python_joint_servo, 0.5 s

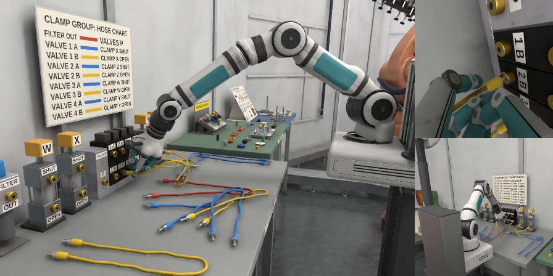R joints -28 49 76 -18 28 104, 748 331 57, 48 9 -87, 44 -88 15, 23, tips 0 -16 146, -20 7 93, 16 21 146, -9 13 146, 12 4 124. Torso joints 670. Base. Camera 123 1132 393, 40 -89 -22, -91 -42 1
arm.servo_j([-0.495, 0.853, 1.333, -0.318, 0.489, 1.812])
arm.gripper.move(0.023)
arm.move_thumb(0.000, -0.016, 0.146)
arm.move_index(-0.020, 0.007, 0.093)
arm.move_middle(0.016, 0.021, 0.146)
arm.move_ring(-0.009, 0.013, 0.146)
arm.move_little(0.012, 0.004, 0.124)
torso.move(0.670)
base.move(0.000, 0.000, 0.000)

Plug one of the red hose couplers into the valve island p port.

arm.servo_j([-0.497, 0.827, 1.344, -0.312, 0.503, 1.806])
arm.gripper.move(0.024)
arm.move_index(-0.020, 0.007, 0.094)
arm.move_ring(-0.010, 0.013, 0.147)
arm.move_little(0.013, 0.004, 0.124)
